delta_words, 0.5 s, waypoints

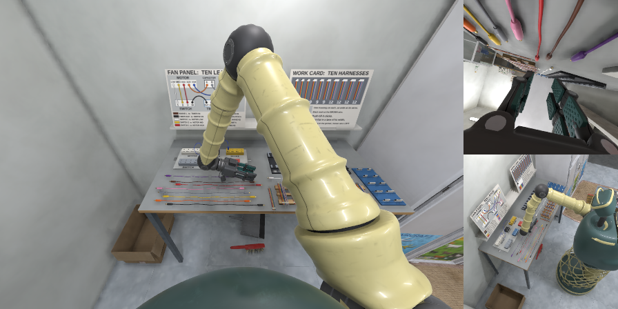R 97 571 532, 95 32 -4, 4 0 100, 36. Base. Head -18 40. Camera 638, 0 64 77, 100 0 0

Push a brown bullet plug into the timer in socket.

R down 32 away 2 close 21
